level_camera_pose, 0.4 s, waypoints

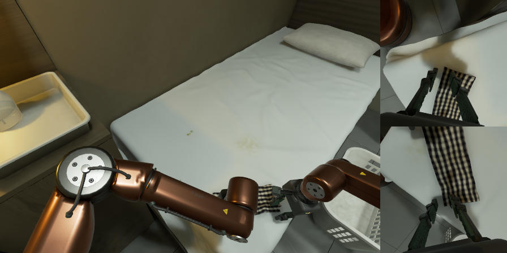R 328 743 231, -9 99 6, -13 -7 99, 38. L 118 743 202, -5 100 6, -13 -7 99, 38. Camera 1292, 0 76 66, 100 0 0
R582686308491599506487493599038 L530686300495600506487493599038

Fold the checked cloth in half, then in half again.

R582689308491599505487493599026 L529689301495600506487493599025
